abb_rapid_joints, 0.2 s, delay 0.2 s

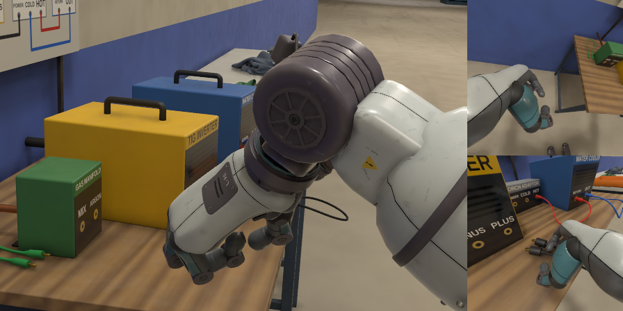R joints -10 13 31 115 10 -56 64, 461 -577 828, 54 18 -82, 32 -95 0, 19, tips 24 31 133, 26 85 135, 8 54 93. L joints 23 53 0 116 77 -88 50, 542 319 1089, -28 -61 -74, -91 -7 40, 13, tips 24 -35 133, 26 -82 135, 9 -55 93. Torso joints 558. Base. Camera 567 975 1382, -2 -96 -27, -100 1 5
T_ROB_R: MoveAbsJ [-10.4,13.2,31.4,115.5,10.2,-55.6,63.9], vmax, fine, tool0;
T_ROB_R: g_MoveTo 18.8;
T_ROB_R: Set_thumb [24.4,30.6,133.3];
T_ROB_R: Set_index [25.8,85.3,135.0];
T_ROB_R: Set_middle [8.4,54.2,93.3];
T_ROB_L: MoveAbsJ [22.6,53.0,-0.1,116.3,77.4,-88.4,50.4], vmax, fine, tool0;
T_ROB_L: g_MoveTo 13.1;
T_ROB_L: Set_thumb [24.4,-34.7,133.5];
T_ROB_L: Set_index [25.9,-81.7,135.4];
T_ROB_L: Set_middle [8.8,-54.6,93.0];
Set_torso [558.4];
Set_base [0.0,0.0,0.0];

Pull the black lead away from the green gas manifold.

T_ROB_R: MoveAbsJ [-12.4,12.8,29.3,116.9,7.9,-55.1,66.9], vmax, fine, tool0;
T_ROB_R: g_MoveTo 19.0;
T_ROB_R: Set_thumb [24.2,30.8,132.6];
T_ROB_R: Set_index [24.8,85.4,135.0];
T_ROB_R: Set_middle [8.4,53.4,93.0];
T_ROB_L: MoveAbsJ [22.5,52.8,-0.4,116.1,77.2,-88.3,50.3], vmax, fine, tool0;
T_ROB_L: g_MoveTo 13.4;
T_ROB_L: Set_thumb [24.5,-34.7,133.5];
T_ROB_L: Set_index [25.5,-82.5,135.5];
T_ROB_L: Set_middle [8.8,-54.6,93.1];
Set_torso [559.8];
Set_base [0.0,0.1,0.0];
